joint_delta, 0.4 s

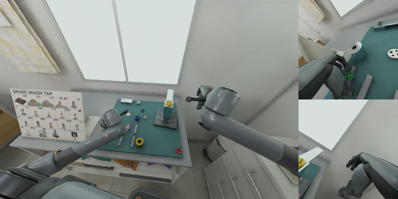R joints 44 60 -48 134 19 -89 77, 562 -136 244, 33 -4 -94, 94 -10 33, 65, tips 17 6 123, 27 87 125, 6 88 124, -13 41 67. L joints -6 53 -27 128 7 -105 109, 417 359 18, 0 0 -100, -32 -95 0, 13, tips 17 -25 108, 26 -64 109, 6 -44 75, -13 -40 67. Torso joints 638. Base. Head 15 43. Camera 130 21 598, 71 19 -68, 26 -97 0

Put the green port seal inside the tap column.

R500500500500500500500501t500500500i500500500m500500500r500500499 L501501504502504497497487t500496499i499505498m500500495r500500495 B500500500
